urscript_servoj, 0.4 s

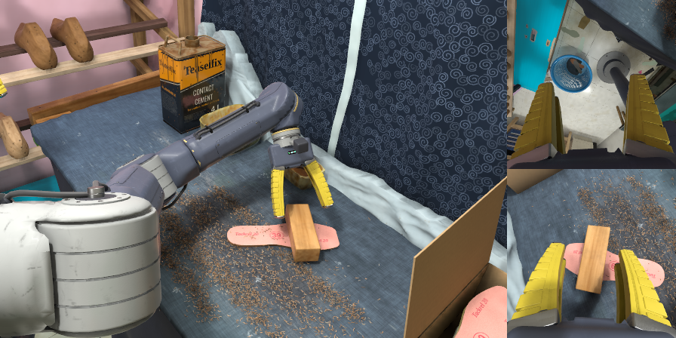R joints 60 -3 64 80 27 140 49, 441 -578 81, -66 -16 -73, -3 98 -18, 85. L joints 103 24 -81 101 149 -126 97, 542 64 327, 0 0 -100, -46 -89 0, 110. Camera -284 -319 732, 80 -16 -58, -15 -99 5
servoj([1.0436, -0.0466, 1.1141, 1.3906, 0.4631, 2.4489, 0.8615]) # right
rq_move(58) # right
servoj([1.7925, 0.4170, -1.4197, 1.7569, 2.5977, -2.2038, 1.6861]) # left
rq_move(0) # left

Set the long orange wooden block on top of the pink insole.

servoj([1.2043, -0.0486, 1.1448, 1.3406, 0.2955, 2.4669, 0.8353]) # right
rq_move(25) # right
